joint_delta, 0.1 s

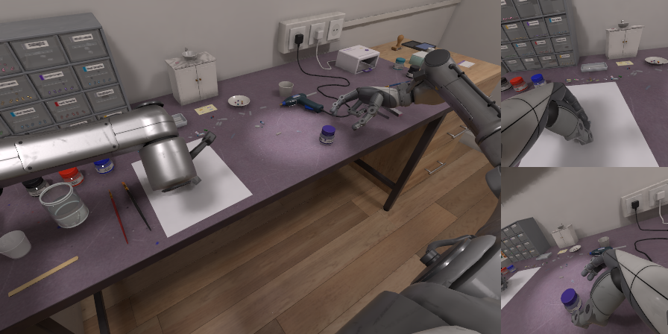R joints 5 74 15 70 125 -74 0, 534 -633 819, 7 82 -57, 100 -8 0, 69, tips 12 8 133, 25 94 136, 7 94 135, -11 43 71. L joints 86 20 -77 93 -137 78 -56, 600 -169 764, 14 -43 -89, -95 -32 0, 0, tips 18 -43 123, 19 -59 125, 7 -47 76, -11 -44 68. Torso joints 525. Camera 125 -48 1229, 62 -39 -68, -53 -85 0

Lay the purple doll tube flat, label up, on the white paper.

R500500500500500500500499t500500500i500501500m500500500r500500499 L516494495477532500446500t501497499i500503499m500500500r500500500
